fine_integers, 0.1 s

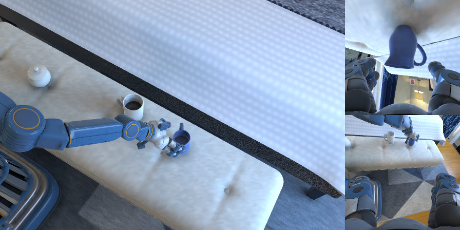R 409 -34 793, 23 76 -61, 97 -19 12, 115, tips 0 -72 116, 15 70 117, -15 70 117. L 637 500 546, 52 53 -67, -78 61 -13, 95, tips 0 59 116, 15 -58 117, -15 -58 117. Camera 848 -15 1667, -20 46 -87, 86 51 7
40940,-3387,79332,-18525,-16138,-10288,11460,0,-7164,11575,1529,7044,11743,-1529,7045,11743,63672,50027,54645,-10720,20588,3177,9495,0,5941,11608,1520,-5814,11738,-1520,-5815,11738

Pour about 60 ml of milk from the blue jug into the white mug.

40926,-3394,79340,-18523,-16140,-10294,11460,0,-7162,11576,1532,7043,11744,-1532,7043,11744,64645,51007,53020,-10715,20576,3161,7420,0,4846,11607,1520,-4620,11737,-1520,-4621,11737
